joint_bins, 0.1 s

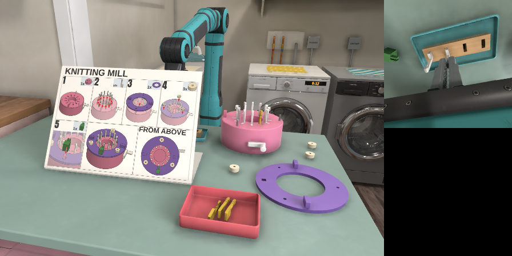R joints 6 -10 114 0 76 -6, 545 -52 77, 0 0 -100, 0 100 0, 5. Camera 1497 212 399, -92 -20 -35, -21 98 1

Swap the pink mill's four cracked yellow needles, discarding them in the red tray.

128 128 127 128 130 128 0
